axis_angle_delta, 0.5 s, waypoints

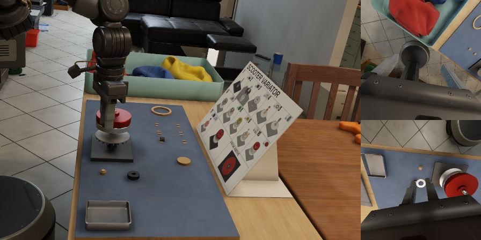R 213 -677 165, 0 0 -100, 5 100 0, 24. L 385 -28 325, 0 0 -100, 0 -100 0, 110. Base. Camera -190 -1580 623, 52 75 -40, 85 -52 13

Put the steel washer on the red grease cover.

right position: 3.6 5.7 2.6; rotation: 0.57 0.82 -0.04 0.1; gripper: 2.2
left position: 0.0 0.0 0.0
base: 0.0 0.0 0.0
